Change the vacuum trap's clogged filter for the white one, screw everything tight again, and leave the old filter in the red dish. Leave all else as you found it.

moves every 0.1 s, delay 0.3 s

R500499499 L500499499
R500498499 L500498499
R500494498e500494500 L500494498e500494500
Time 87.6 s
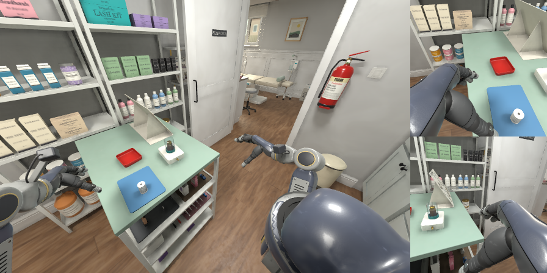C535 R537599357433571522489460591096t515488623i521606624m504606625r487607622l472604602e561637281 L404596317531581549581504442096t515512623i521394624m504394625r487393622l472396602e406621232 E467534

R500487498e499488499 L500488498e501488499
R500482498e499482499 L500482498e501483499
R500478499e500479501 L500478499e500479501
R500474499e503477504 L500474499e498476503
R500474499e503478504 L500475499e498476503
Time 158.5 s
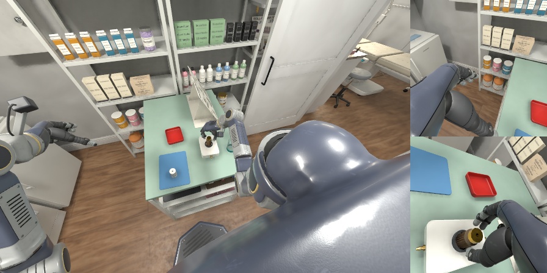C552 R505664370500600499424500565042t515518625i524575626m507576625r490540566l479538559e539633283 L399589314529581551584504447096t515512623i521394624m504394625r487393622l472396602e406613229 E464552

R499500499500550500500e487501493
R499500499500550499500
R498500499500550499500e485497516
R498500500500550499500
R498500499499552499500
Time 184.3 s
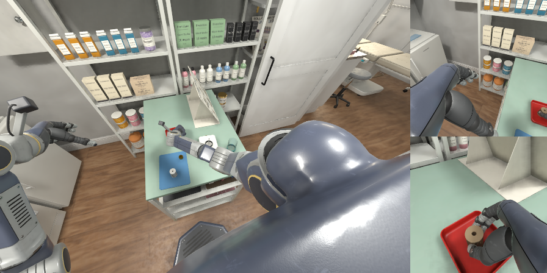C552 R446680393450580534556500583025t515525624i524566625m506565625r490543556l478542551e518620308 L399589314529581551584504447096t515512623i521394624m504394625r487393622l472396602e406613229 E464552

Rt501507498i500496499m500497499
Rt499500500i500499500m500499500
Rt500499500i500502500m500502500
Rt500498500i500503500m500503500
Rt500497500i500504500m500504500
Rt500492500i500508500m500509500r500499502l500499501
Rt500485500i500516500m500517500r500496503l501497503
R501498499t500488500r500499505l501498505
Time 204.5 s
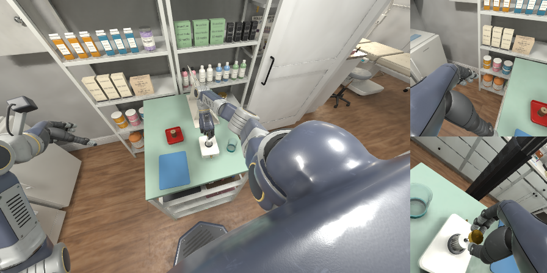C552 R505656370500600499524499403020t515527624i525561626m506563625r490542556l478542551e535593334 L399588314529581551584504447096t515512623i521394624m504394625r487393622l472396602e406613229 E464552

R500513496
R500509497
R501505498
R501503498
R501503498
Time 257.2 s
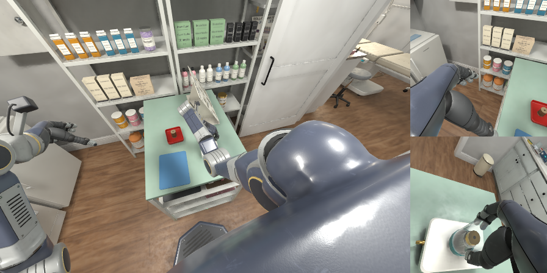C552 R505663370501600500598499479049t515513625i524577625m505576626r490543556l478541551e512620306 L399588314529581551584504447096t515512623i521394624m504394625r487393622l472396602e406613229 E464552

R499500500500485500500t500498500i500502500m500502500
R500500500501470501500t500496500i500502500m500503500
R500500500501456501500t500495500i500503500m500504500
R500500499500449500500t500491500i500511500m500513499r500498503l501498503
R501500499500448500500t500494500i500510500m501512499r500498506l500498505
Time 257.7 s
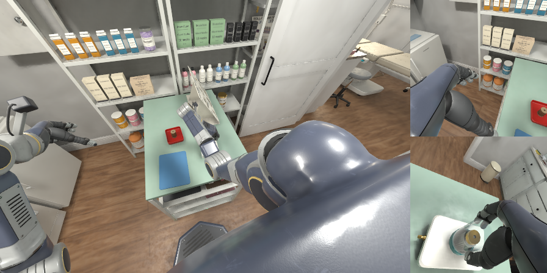C552 R505663370500600500599500513056t515510625i524581625m505581626r490543556l478541551e516624302 L399589314529581551584504447096t515512623i521394624m504394625r487393622l472396602e406613229 E464552

R501499498500448501500i500506500m501506499r500499504l500499504
R501499498501448500500r500500502l500500502
R500500499501448500500r500500502l500500502
R500500499500449501500
R501499500500450501500r500500502
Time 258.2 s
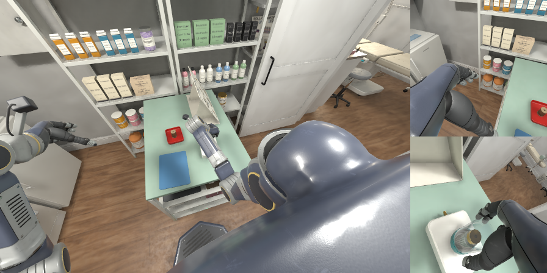C552 R505663370500600499552501586073t515503625i524591625m506591625r490541561l478540556e531633282 L399588314529581551584504447096t515512623i521394624m504394625r487393622l472396602e406613229 E464552

R502499500501451501500r500500502l500500502e512500496
R502499500501451501500r500500502
R502499500500451501500r500500502e511497518
R501500499500450501500l501500501
R502500499500449501500r500499501
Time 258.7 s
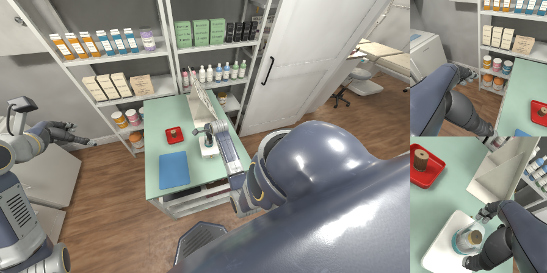C552 R505663370500600499460501592073t515503625i524591625m506591625r490541564l478539558e538635276 L399589314529581551584504447096t515512623i521394624m504394625r487393622l472396602e406613229 E464552

R501499500500448501500
R500498500500447500500
R500498499499448500500
R501498499499448500500
R501499499499448501500
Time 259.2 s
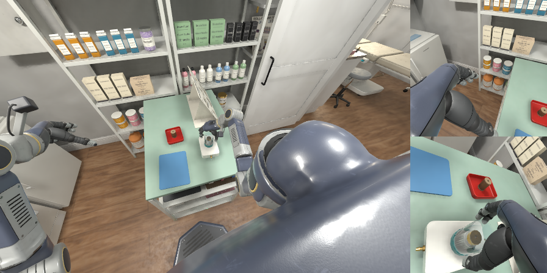C552 R505663370501600501402501518073t515503625i524591625m506591625r490540566l479539559e543629296 L399589314529581551584504447096t515512623i521394624m504394625r487393622l472396602e406613229 E464552

R501499498499448500500
R500498498500449500500
R500498499500449500500
R500498499500449500500
R500498499500450500500
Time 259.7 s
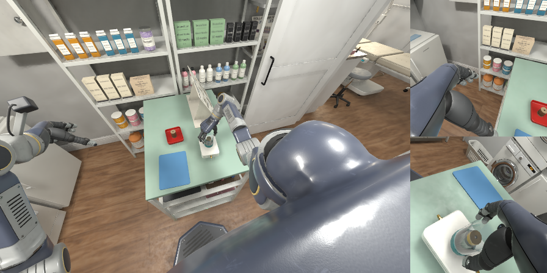C552 R505663370500600500431500427073t515503625i524591625m506591625r490540566l479539559e542612320 L399589314529581551585504447096t515512623i521394624m504394625r487393622l472396602e406613229 E464552

R500498498500466501500
R500499498500487500500
hold
hold
Rt500501500i500498500m500497500
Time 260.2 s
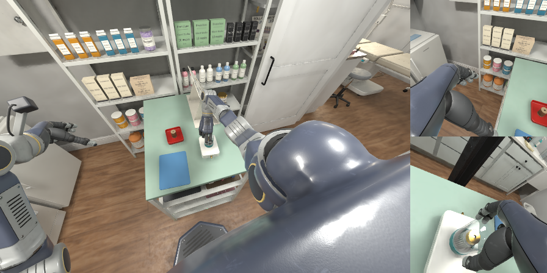C552 R505663370500600500495500400073t515503625i524591625m506591625r490540566l479539559e533601330 L399589314529581551585504447096t515512623i521394624m504394625r487393622l472396602e406613229 E464552

Rt500504500i500495500m500495500
Rm500495500
Rt500504500i500495500m500495500
Rt500504500i500495500m500495500
Ri500495500m500495500
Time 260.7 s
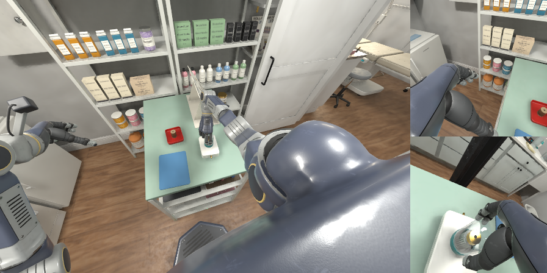C552 R505663370501600500494500400066t515506625i524587625m506587625r490540566l479539559e532601330 L399589314529581551584504447096t515512623i521394624m504394625r487393622l472396602e406613229 E464552

Rt500504500i500495500m500495500
Rt500504500i500495500m500495500
Rt500504500i500495500m500495500
Rt500504500i499500500m500501500
Rt500503500i500498500m500499500
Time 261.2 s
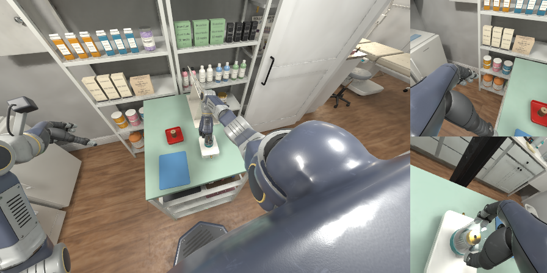C552 R505663370501600500494500400052t515512625i524579625m506579625r490540566l479539559e532601330 L399589314529581551584504447096t515512623i521394624m504394625r487393622l472396602e406613229 E464552

R501499499t500513498i499494499m500494498r500501498l500500499
Rt501522496i499488498m500488497r500500497l500500497
Rt502525495i499486498m500487497
Rt502526495i499484498m500485497r500500497l501500497
R501499498500506500500r500500497
R501500498500515500500r500500497l501501498
R501501499501529501500r500500497l500500498
R500501499501543500500e525522483
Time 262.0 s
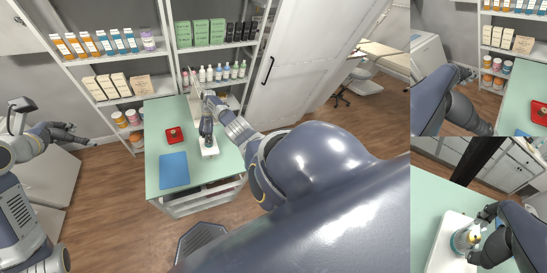C552 R505663370501600500493500400048t515514624i524578625m506577625r490540562l479539556e533601329 L399589314529581551584504447096t515512623i521394624m504394625r487393622l472396602e406613229 E464552

R501501499500550500500i498486497r500501497l500500498
R501501499500552500500
R501500499500553500500t504527494l500501498
R501500498501553500500r499501499
R500500498501552500500
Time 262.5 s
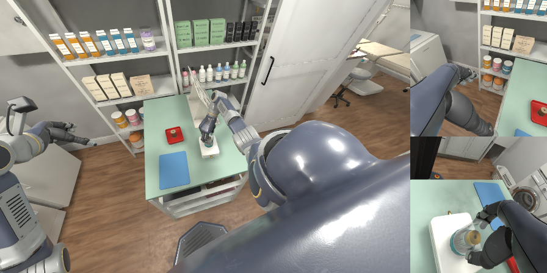C552 R505663370500600499430500428048t514514624i524577625m506577625r491540558l479540553e544614318 L399588314529581551584504447096t515512623i521394624m504394625r487393622l472396602e406613229 E464552

R500500498500552500500
R501500498500552500500t505527495r500502499l500501499
R501500498500552500500
R500500497500553500500
R500500497500553499500
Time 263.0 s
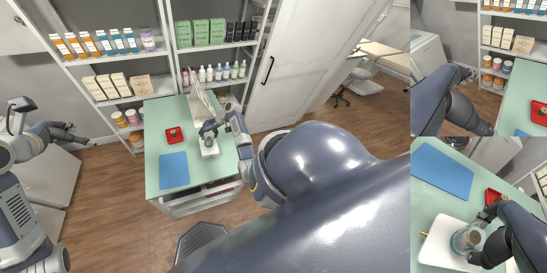C552 R505663370500600499404500529048t515514624i524577625m506577625r490542556l478541551e543630293 L399588314529581551584504447096t515512623i521394624m504394625r487393622l472396602e406613229 E464552

R499500497500551499500
R499500497500550500500e489502481
R499500497500549500500e487501491
R499500497500549499500
R499500498500550499500e486498514
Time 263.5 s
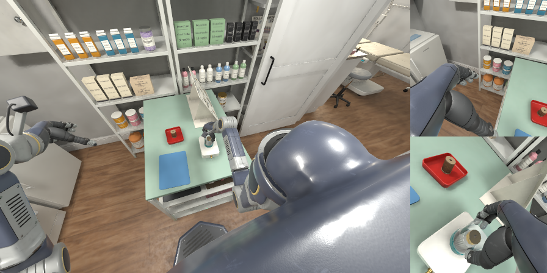C552 R505663370500600499463501593048t516514624i524578625m506577625r490543556l478542550e537635275 L399588314529581551584504447096t515512623i521394624m504394625r487393622l472396602e406613229 E464552

R498500498500551499500
R498500498500552499500
R499500499500552500500
R499500499499552500500
R499499499499552500500
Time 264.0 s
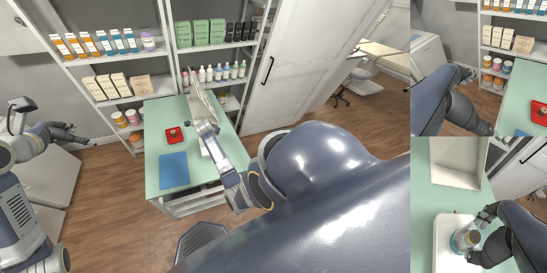C552 R505663370499600500562500578048t516514624i524578625m506577625r490543556l478542550e528633284 L399589314528581551585504447096t515512623i521394624m504394625r487393622l472396602e406613229 E464552

R499499499499552499500
R499499500500552500500
R499499499500539500500
R499499499499517500500
hold
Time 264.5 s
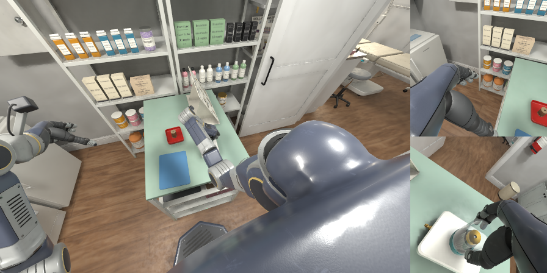C552 R505663370500600500600500501048t516514624i524578625m506577625r490543556l478542550e513622303 L399589314529581551585504447096t515512623i521394624m504394625r487393622l472396602e406613229 E464552

hold
Rt502525495i498486498m500488496
Rt501512499i499493500m500494499
R500499500501499500500t500499500i500500499m500500501
R500499500501493500500t500498500i500501500m500501500
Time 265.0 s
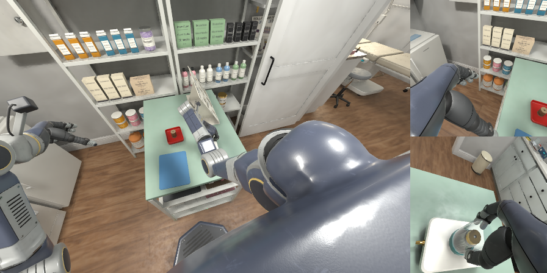C552 R505663370500600500597500476048t516514624i524578625m506577625r490543556l478542550e510619306 L399589314529581551584504447096t515512623i521394624m504394625r487393622l472396602e406613229 E464552

R500500500500485500500t500497500i500502500m500502500
R500500500500469500500t500497500i500503500m500503499
R500500500500455500500t500493500i500508500m500509500r500498502l500499502
R501500498500449500500t500492500i500511500m501512499r500499504l500499503
R501499498500448500500i500507500r500497504l501498506
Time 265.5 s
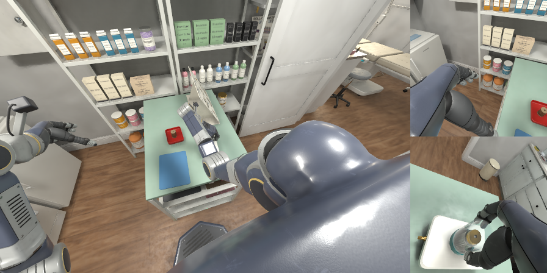C552 R505663370500600500600500502055t516511625i524581625m506581626r490543556l478542550e514623301 L399589314529581551584504447096t515512623i521394624m504394625r487393622l472396602e406613229 E464552

R501499498500448500500t499497500m500503500r500499506l500500504
R500500498500448500500r500499503l500500502
R500500499500448500500r500500502l500500502
R501500499500449500500r500500502
R501500499500451501500t500501500e514502484
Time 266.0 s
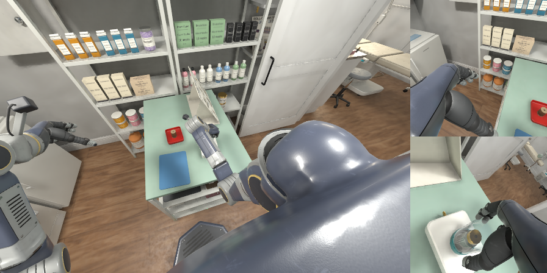C552 R505663370500600499553500585073t515503625i524590625m506591625r490540562l478540556e529633282 L399589314529581551584504447096t515512623i521394624m504394625r487393622l472396602e406613229 E464552

R501500500501451501500r500500502l500500502e514501496
R502500500501450501500r500500502e515499507
R502500500500450501500
R502500500499450500500l501499501
R501500499499448500500
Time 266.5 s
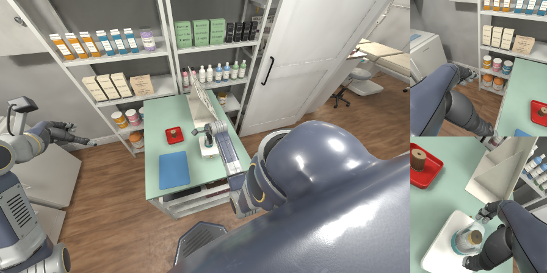C552 R505663370500600500453500588072t515503625i524590625m506591625r490540565l478540559e538635276 L399589314529581551584504447096t515512623i521394624m504394625r487393622l472396602e406614229 E464552

R501500499499447501500e516487544
R501500499499447501500
R502499499499448500500
R501498499499448500500
R501499499499447501500
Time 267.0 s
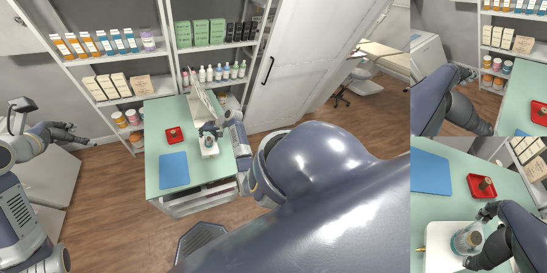C552 R505664370501600500402501519072t515503625i524590625m506591625r490540566l479539560e544629296 L399589314529581551584504447096t515512623i521394624m504394625r487393622l472396602e406613229 E464552

R500499499499447501500
R500498499500448500500
R500498498500448500500
R500498498500448500500
R500498498500449500500
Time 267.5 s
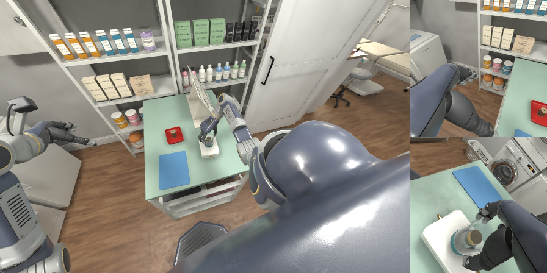C552 R505664370500600500432500427072t515503625i524590625m506591625r490540566l479539560e543612321 L399589314529581551585504447096t515512623i521394624m504394625r487393622l472396602e406613229 E464552

R500498499500464500500
R500499499500485500500
R501499498
hold
Ri500498500m500498500
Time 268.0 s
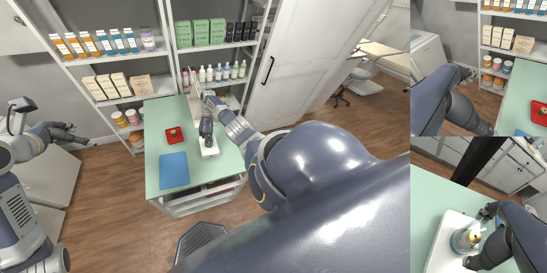C552 R505663370501600500498500400072t515503625i524590625m506591625r490540566l479539560e532600330 L399589314529581551585504447096t515512623i521394624m504394625r487393622l472396602e406613229 E464552

Rt500504500i500495500m500495500
Ri500494500
Rt500504500i500495500m500495500
Rt500504500i500495500m500495500
Rt500504500i500495500m500495500
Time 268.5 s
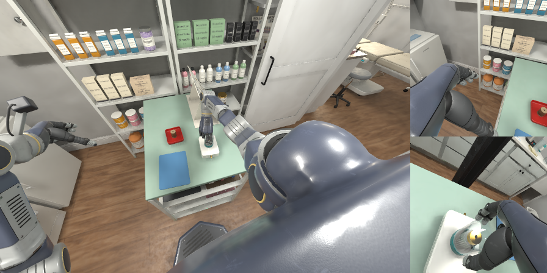C552 R505663370501600500498500400065t515506625i524586625m506587625r490540566l479539560e532600330 L399589314529581551584504447096t515512623i521394624m504394625r487393622l472396602e406613229 E464552

Rt500504500i500495500m500495500
Rt500504500i500495500m500495500
Rt500504500i499500500m500495500
Rt500504500m501500500
Rt500506500i499496500m500497499l500500499
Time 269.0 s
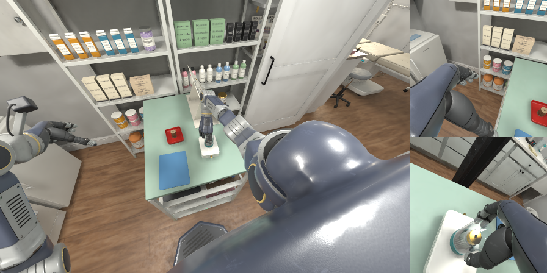C552 R505663370501600500497500400053t515511625i524580625m506580625r490540566l479539560e532600330 L399588314529581551584504447096t515512623i521394624m504394625r487393622l472396602e406613229 E464552

Rt501515498i499491499m500492498r500500497l500500498
Rt502524495i499486498m500487496l501500497
R501500498500506500500t502525495m500487497r500500497
R501501498500514500500t502526495i499485498m500485497r500500497l501501497
R501501498501527500500r500500497
R501501498501542500500r500500497l500500498e525521484
R501501499500551500500m499486496r500500497l500500498
